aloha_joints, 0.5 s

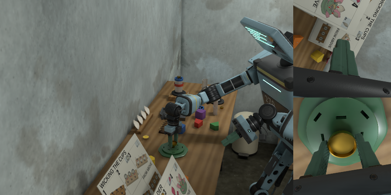R joints 78 15 -55 57 -127 93 81, 605 -172 55, 0 2 -100, -76 -65 -1, 44. L joints 92 75 -63 127 -128 64 -37, 531 333 340, 82 -8 -57, 57 -4 82, 0. Torso joints 472. Base. Camera 1086 1482 1096, -18 -90 -40, -98 21 -2
[1.599, 1.304, -1.096, 2.220, -2.234, 1.118, -0.649, 0.00, 1.353, 0.267, -0.959, 0.999, -2.222, 1.626, 1.408, 0.40, 0.472, 0.000, 0.000, 0.000]

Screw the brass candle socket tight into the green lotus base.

[1.600, 1.305, -1.095, 2.220, -2.233, 1.118, -0.650, 0.00, 1.338, 0.260, -0.924, 1.005, -2.254, 1.638, 1.758, 0.31, 0.472, 0.000, 0.000, 0.000]
